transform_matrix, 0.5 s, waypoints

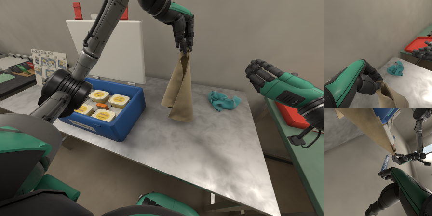R 537 -179 1159, 99 -2 17, 2 100 1, 96, tips 15 -12 123, 21 106 124, 4 106 125, -13 107 122, -28 104 102. L 531 89 1215, 9 -31 -95, -92 34 -20, 0, tips 9 -39 124, 20 -52 126, 2 -53 127, -13 -47 122, -27 -49 110. Base. Head 20 40. Camera 119 29 1333, 66 26 -70, 34 -94 -3
right matrix: 0.167 0.017 0.986 0.537 0.003 1.000 -0.018 -0.179 -0.986 0.006 0.167 1.159; gripper: 0.096; thumb: 0.015 -0.012 0.123; index: 0.021 0.106 0.124; middle: 0.004 0.106 0.125; ring: -0.013 0.107 0.122; little: -0.028 0.104 0.102
left matrix: -0.383 -0.919 0.092 0.531 -0.889 0.340 -0.306 0.089 0.251 -0.199 -0.947 1.215; gripper: 0.000; thumb: 0.009 -0.039 0.124; index: 0.020 -0.052 0.126; middle: 0.002 -0.053 0.127; ring: -0.013 -0.047 0.122; little: -0.027 -0.049 0.110
base: 0.000 0.000 0.000
head: 0.351 0.697

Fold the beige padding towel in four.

right matrix: -0.075 0.371 0.926 0.553 0.870 0.477 -0.121 -0.170 -0.487 0.797 -0.359 1.107
left matrix: -0.382 -0.919 0.092 0.531 -0.889 0.339 -0.307 0.089 0.251 -0.199 -0.947 1.215; thumb: 0.018 -0.068 0.111; index: 0.019 -0.033 0.118; middle: 0.004 -0.042 0.121
